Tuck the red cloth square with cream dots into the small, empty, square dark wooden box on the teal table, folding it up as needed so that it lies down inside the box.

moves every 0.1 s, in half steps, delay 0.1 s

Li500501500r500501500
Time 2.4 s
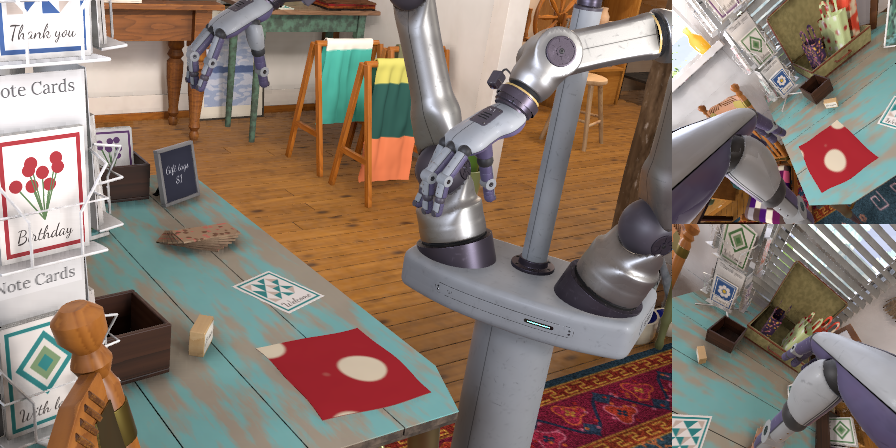C522 R462590629500600500414500448106t516488636i528615637m505616638r482616634 L556608558500600500585500552106t517512636i528385637m506384638r482384634

L497506501500496500500t500494501i499506501m500506500r501506500
L493514500500490500500t500489501i499511501m500512500r501512500
L486526500500482500500t500488501i499513500m500512500r501512500
L477538500500474500500t500488500i499511500m500512500r501512500
L472548499500468500500t500496500i500501500m500501500r500505500
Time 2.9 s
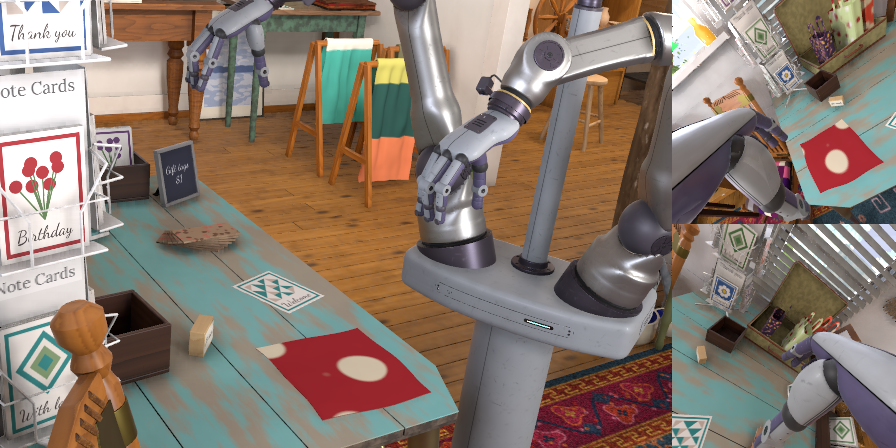C522 R462590629500600500414500448106t516488636i528615637m505616638r482616634 L553613558500600500578500563084t517499637i527399638m505398638r484398634

L472554496500464500500t500481500i499509501m500506500r500505500
L474554496499462502500t500498500i500503500m500503500
L473554495497462501500t500487500i499508500m500505500
L472554496499462502500t500506499i500498499m500501500
L469556497500462500500
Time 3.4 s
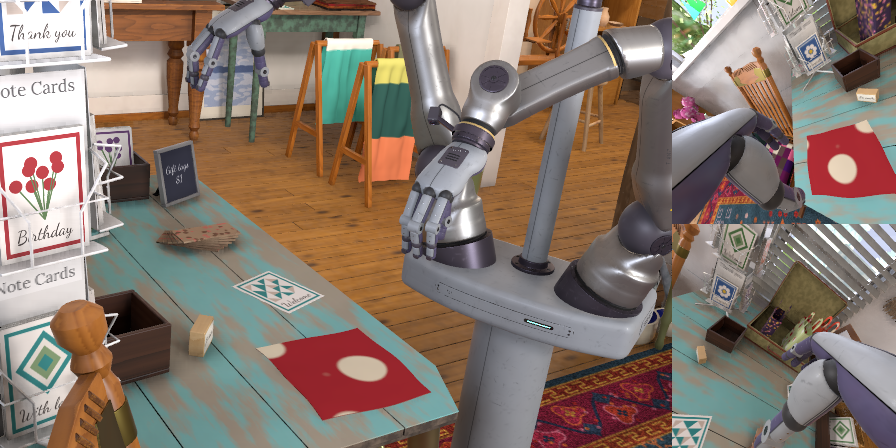C522 R462590629500600500414500448106t516488636i528615637m506616638r482616634 L545628557500600500551500586066t517487637i526406638m505403638r484402634

L468556499500462500500
L466554498499462502500i500499500
L469554497499462502500
L471554498498462499500
L472554499498462499500
